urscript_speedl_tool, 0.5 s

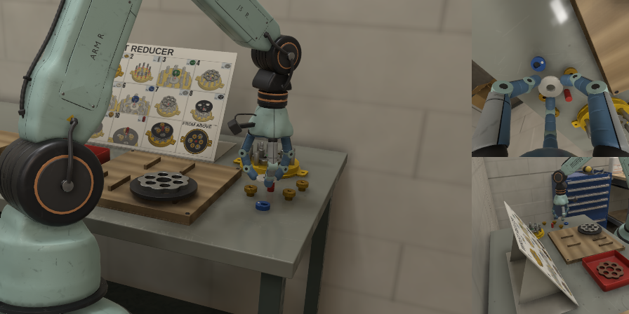R 83 351 971, 0 100 0, -9 0 100, 38, tips 0 -26 146, 23 13 146, -24 14 146. Base. Camera 409, 2 31 95, 100 -6 0

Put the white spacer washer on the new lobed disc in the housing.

speedl(in_tool([-0.044, 0.206, -0.060, 0.00, 0.00, 0.00]), a=5)
rq_move(215)
set_thumb([0.000, 0.003, -0.001])
set_index([-0.004, -0.002, -0.001])
set_middle([0.006, -0.002, -0.004])
set_base([0.000, 0.000, 0.000])
